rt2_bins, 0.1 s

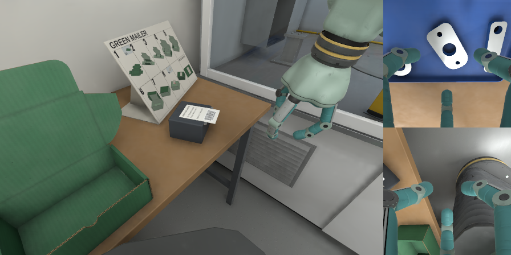R 366 -248 169, 16 6 -98, -98 9 -16, 44, tips 0 -30 146, 26 15 147, -25 15 147. L 371 725 80, 0 0 -100, 93 -38 0, 79, tips 0 48 146, 41 -24 146, -41 -24 146. Base. Camera 109 -13 402, 77 -13 -62, -17 -99 0

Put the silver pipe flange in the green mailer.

0 128 128 128 128 128 128 176 128 128 128 128 128 128 128 128 128 128 128 119 128 128 129 112 128 128 128 128 128 128 128 128 128 128 128 128
